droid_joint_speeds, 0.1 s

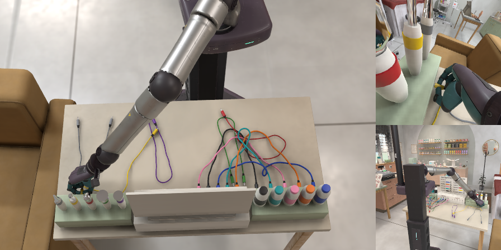R joints 42 98 -29 48 -28 4 111, 437 -594 829, 35 -10 -93, -27 -96 0, 0, tips 16 36 106, 19 56 108, 7 46 62, -10 43 56, -22 42 51. Torso joints 906. Base. Camera 1097 -318 2581, -44 8 -90, 22 98 -1

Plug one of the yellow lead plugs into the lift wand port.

[0.00, 0.01, 0.03, -0.06, 0.00, 0.06, -0.02, 1.00, 0.000, 0.000, 0.000, 0.000, 0.000, 0.000, 0.000, 0.000, 0.000, 0.000, 0.000, 0.000, 0.000, 0.000, 0.000, 0.000, 0.000, 0.000, 0.00]
